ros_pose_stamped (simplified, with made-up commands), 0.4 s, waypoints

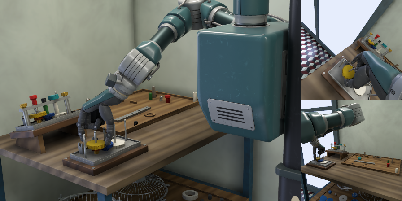R 448 99 67, -2 14 -99, 96 28 2, 38, tips 15 10 124, 15 83 125, 6 43 74, -10 40 64, -22 40 57. Camera -471 956 518, 62 -74 -27, -77 -64 -3
pose: {position: {x: 0.4477, y: 0.0989, z: 0.0672}, orientation: {x: -0.597, y: -0.799, z: -0.050, w: 0.050}}
gripper: {position: 0.0378}
thumb: {thumb_x: 0.0147, thumb_y: 0.0102, thumb_z: 0.1241}
index: {index_x: 0.0146, index_y: 0.0827, index_z: 0.1253}
middle: {middle_x: 0.0063, middle_y: 0.0435, middle_z: 0.0736}
ring: {ring_x: -0.0098, ring_y: 0.0403, ring_z: 0.0644}
little: {little_x: -0.0218, little_y: 0.0397, little_z: 0.0575}

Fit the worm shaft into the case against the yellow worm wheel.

pose: {position: {x: 0.4456, y: 0.0988, z: 0.1134}, orientation: {x: -0.597, y: -0.799, z: -0.049, w: 0.050}}
thumb: {thumb_x: 0.0147, thumb_y: 0.0104, thumb_z: 0.1241}
index: {index_x: 0.0147, index_y: 0.0826, index_z: 0.1253}
middle: {middle_x: 0.0063, middle_y: 0.0437, middle_z: 0.0740}
ring: {ring_x: -0.0098, ring_y: 0.0403, ring_z: 0.0664}
little: {little_x: -0.0208, little_y: 0.0387, little_z: 0.0594}
